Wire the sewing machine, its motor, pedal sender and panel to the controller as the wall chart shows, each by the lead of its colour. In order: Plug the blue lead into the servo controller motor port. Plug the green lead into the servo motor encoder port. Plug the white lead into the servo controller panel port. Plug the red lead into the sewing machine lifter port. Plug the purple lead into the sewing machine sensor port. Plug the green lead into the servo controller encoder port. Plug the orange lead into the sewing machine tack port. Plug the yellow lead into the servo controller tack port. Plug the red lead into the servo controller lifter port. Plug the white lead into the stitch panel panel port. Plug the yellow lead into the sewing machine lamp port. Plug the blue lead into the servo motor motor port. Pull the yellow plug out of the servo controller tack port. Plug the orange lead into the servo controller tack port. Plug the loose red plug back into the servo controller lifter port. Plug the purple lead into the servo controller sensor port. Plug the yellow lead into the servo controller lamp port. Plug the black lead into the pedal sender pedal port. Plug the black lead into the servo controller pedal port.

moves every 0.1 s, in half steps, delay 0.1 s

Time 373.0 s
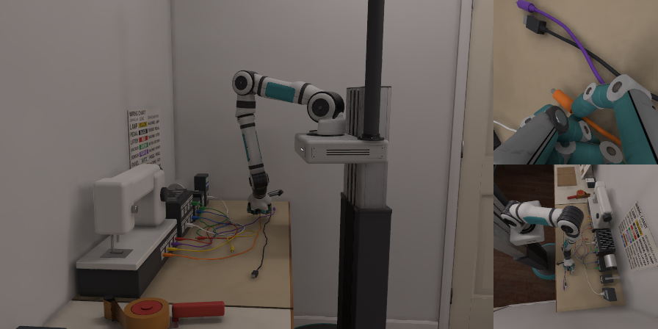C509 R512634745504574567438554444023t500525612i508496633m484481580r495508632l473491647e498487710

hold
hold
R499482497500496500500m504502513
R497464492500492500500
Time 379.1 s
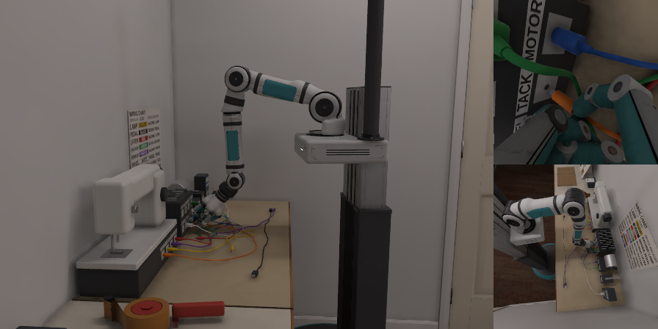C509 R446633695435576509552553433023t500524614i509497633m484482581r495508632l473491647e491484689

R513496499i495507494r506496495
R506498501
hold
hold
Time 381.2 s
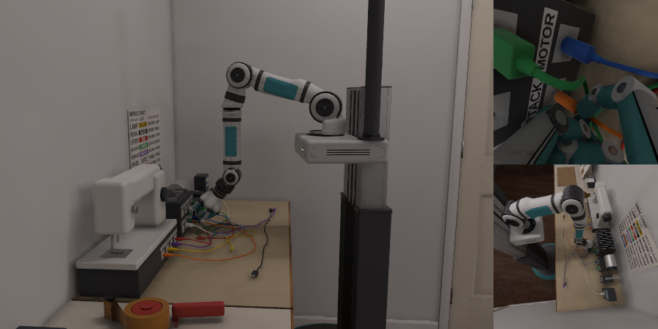C509 R444631697439578509555551433024t500524613i511500633m485482582r498511633l474492646e492480689

R490496502500492504500l496496502
R486496502498482510500
R484494502499476513500
R484494502501474513500
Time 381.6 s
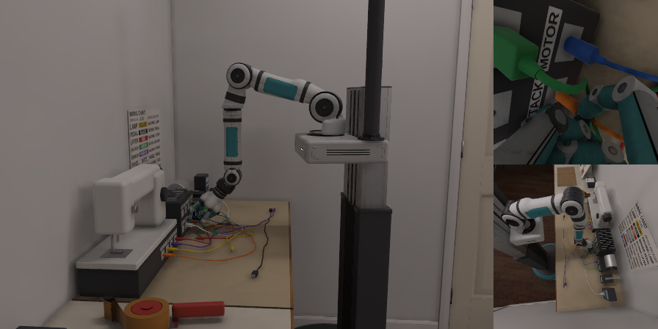C509 R443631697435576503558552438024t500524614i512501632m485482581r498512633l474491647e493482693

R481494503500474515500
R479494504500474515500
R477494503499480513500
R477494503500486509500
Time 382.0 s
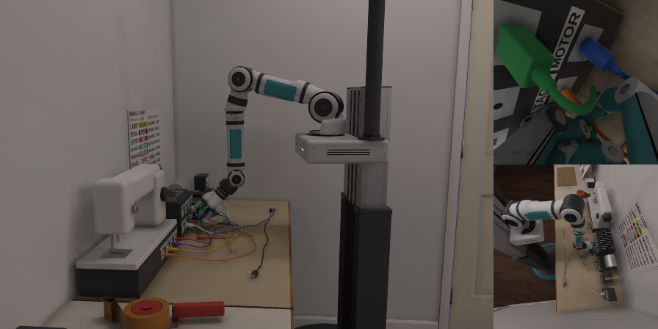C509 R442630697430571493563557448025t500524614i512504630m485482582r496514634l473491647e494484698

R480492504499492506500
R481492507
R483494503l498498500
R482498501l497497500
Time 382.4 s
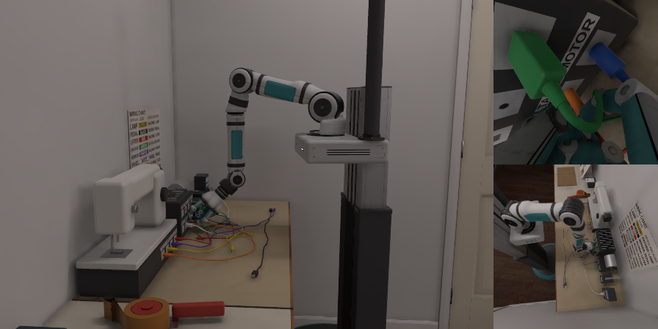C509 R441630697429569487565558452026t500524614i511505630m485482582r496514634l474493646e494485701

Rl496495501
R484496502l494493501
R491498500l494492502
R498498499l493491503
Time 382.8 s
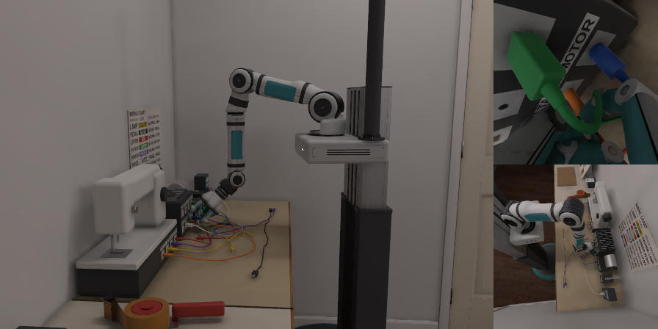C509 R441630697429569487565558452026t500524614i511505630m485482581r495514634l473492645e494485701

R503500497
R505500498
R503498497
hold
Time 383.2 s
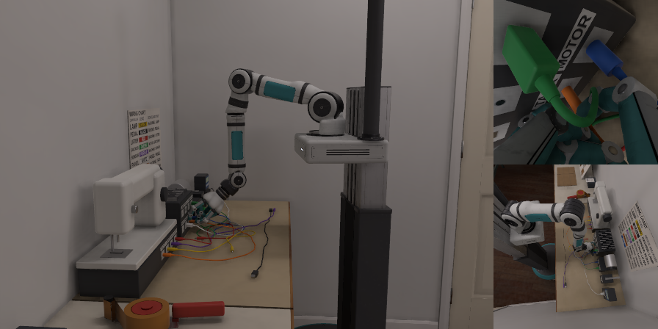C509 R442630697428569487565559452024t500524613i510501631m485482582r494511634l472489647e494486702

hold
hold
R503498499i496502498m501500503r504496496l501502500
R507498499
R510498498m501500503
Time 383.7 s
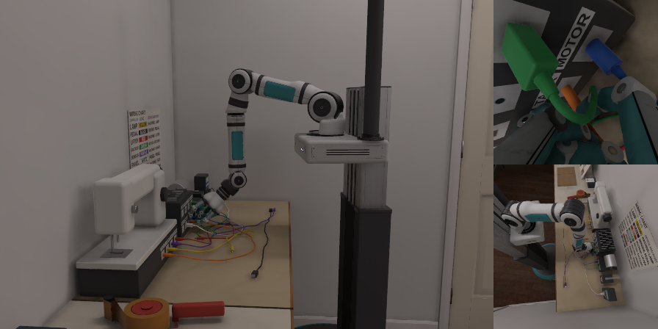C509 R442630697428568487565559452024t500524614i510501631m485482581r494510634l472488647e494486702

R510500498i496502497
Rm501500503r505497496
Ri497502497r503499498
hold
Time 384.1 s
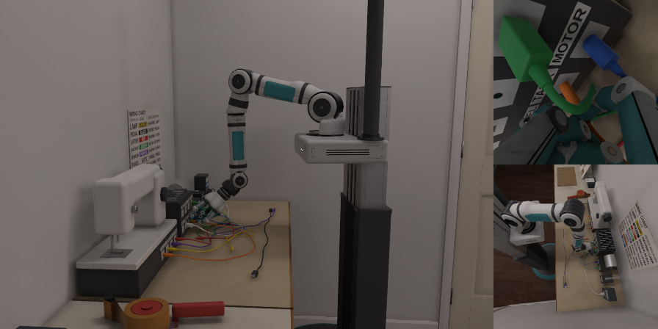C509 R443630696428568488564559452023t500525612i510501632m485482580r494509634l473490647e494486702

hold
Ri501499500m501500503r499501500
hold
Ri502498502m501500503
Ri502498502r498502502
Ri502497502
Ri502497502r498502502
Rr498502502
Ri502498502
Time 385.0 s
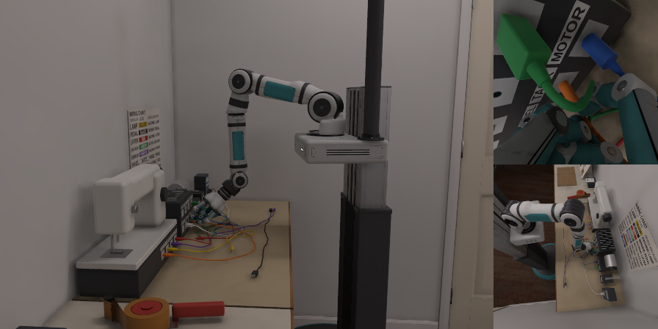C509 R443630696428568487565559452026t500525612i513497634m485483579r491512636l473490647e494486702

Ri502498502r498502502
Ri502499502r498502502
Ri502499502m501500503
Ri502499502r498502502
Ri499500500r501499500l501502500
Ri497501498
Rr502498498
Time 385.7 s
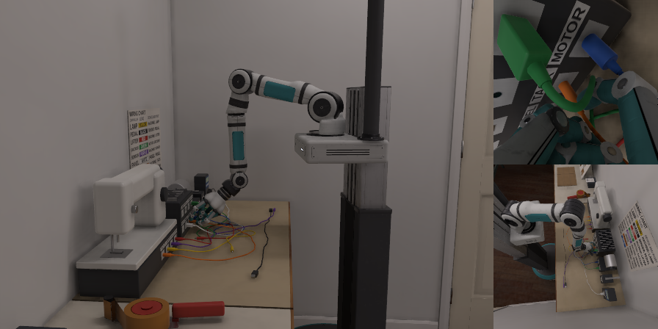C509 R443630696428568488564559452027t500525612i514495636m485483579r490514638l473491647e494486702

Rr502498498l501501500
Ri498501498r502498498l501500500
Ri498501498r501498498l501500500
Ri498501498m501500503r501498498l501500500
Ri498500498r501498498l501500500
Ri498500498m501500503
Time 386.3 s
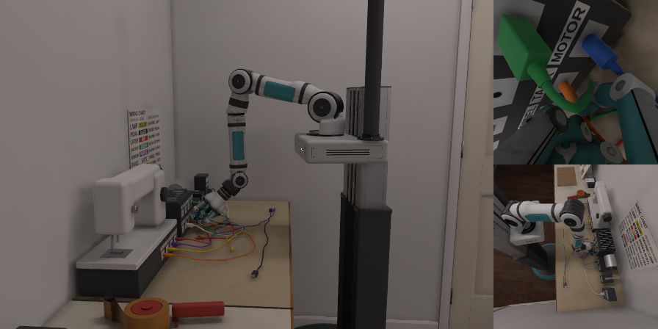C509 R443630696428568488564559452025t500525612i511497633m485483578r492511636l474492647e494486702

Ri498500498r502498498l501500500
Ri498501498
Ri498501498r501498498
Ri498501498r501498498l501501500
Ri488504488m503500514r508489489l507503500
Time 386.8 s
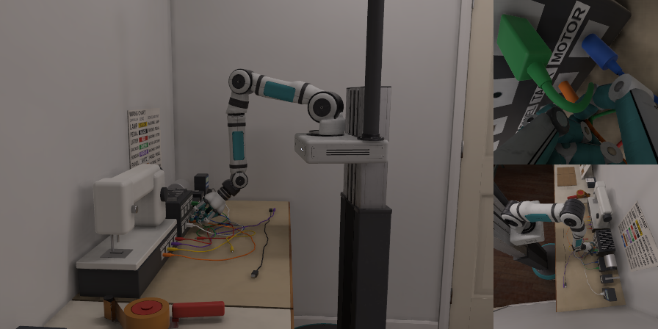C509 R443630696428568488564559452023t500526611i508497630m485483578r494509633l475492647e494486702

Ri488504488r508489489
Ri489504488r508490488
R497498501i489505488m503501514r509491488
R493498501i489505488r509492488
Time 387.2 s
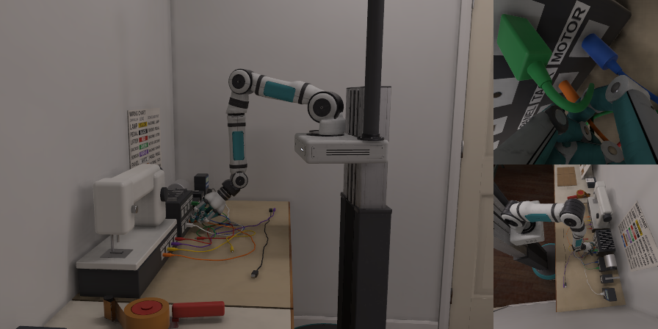C509 R443630696428568488564559452020t500525613i505497627m485482579r495503628l481494647e494486702

R488496501i489505488r509492488l501500500
R486494502
R483494503
R483494503i490506488r509492488
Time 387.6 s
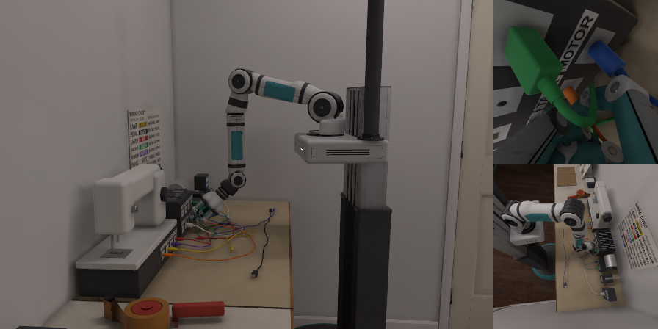C509 R440630697428568488564559452020t500525612i504496627m484482581r495502627l483495647e494486701

R489494504l499498500
R493494506l497494501
R495498502i490506488r509492488l496488503
R495502498l494484504
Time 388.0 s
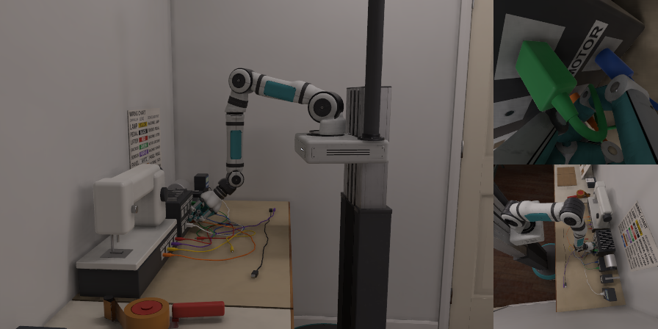C509 R439629697428569487565559452020t500525613i504496626m484482581r495502627l484499645e494485701

R495500498l492483505
R495498502l491483505
R501498503l491483505
R508500501l490483505
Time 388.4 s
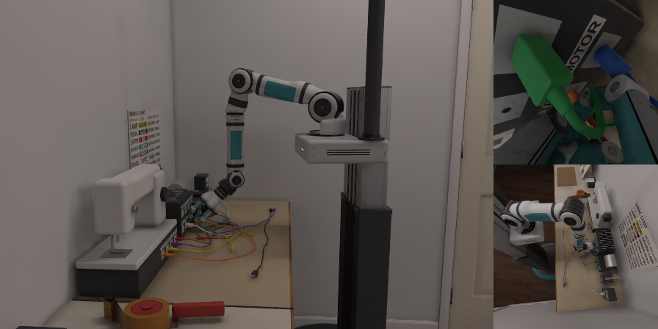C509 R440630697428569487565559452020t500525612i504496626m484482581r494502627l484495645e494486701

R511500500l489485505
R509498500l489490504
Rl491498504
Rl493506502
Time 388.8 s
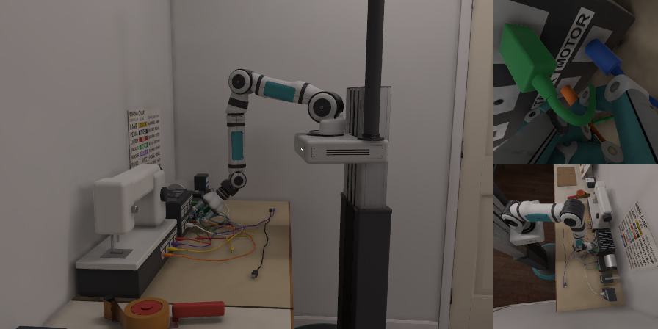C509 R442630697428569487565559452020t500525611i504496626m484482581r494502627l480486648e494486702

Rl496513500
Rl503515497
Ri493505499r508495499l495505498
Ri510499509r496511509l495495499
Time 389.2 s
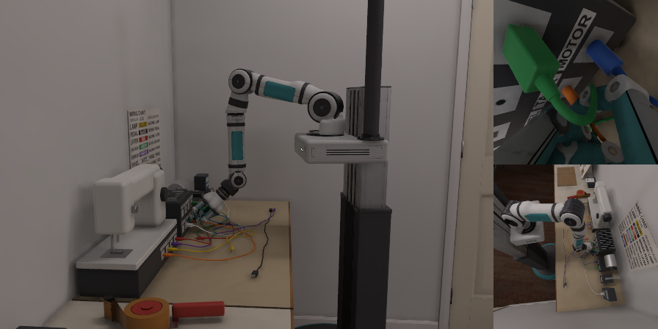C509 R442630697428568487565559452020t500525612i504496626m484482581r494502627l476498649e494486702

Ri514498510r494514510l496491499
Ri515497510r493514510
Ri515496509r491514508l500497499
R500500500i516496508r490514507
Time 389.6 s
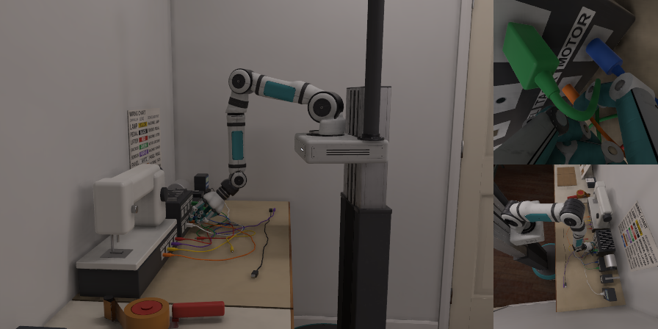C509 R442630697428568488564559452029t500524613i516495637m484482582r489515639l473492646e494486702

Ri517495507r490514506
Ri517495506r492510505l500499500
Ri517495506
Ri518494505
